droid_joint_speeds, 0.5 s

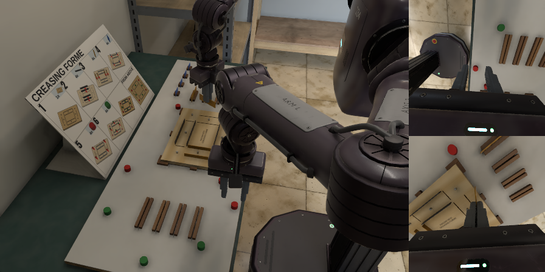R joints 99 28 -116 96 -68 6 8, 482 -122 90, 0 0 -100, -51 -86 1, 1. L joints 117 72 -126 134 -78 -1 59, 334 278 137, 0 0 -100, 100 0 0, 32. Torso joints 783. Base. Camera 295 738 733, 16 -72 -68, -98 -22 0

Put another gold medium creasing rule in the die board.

[0.01, -0.19, -0.03, -0.01, 0.06, 0.01, -0.51, 1.00, 0.00, 0.00, 0.00, 0.00, 0.00, 0.00, 0.00, 0.71, 0.000, 0.000, 0.000, 0.000]
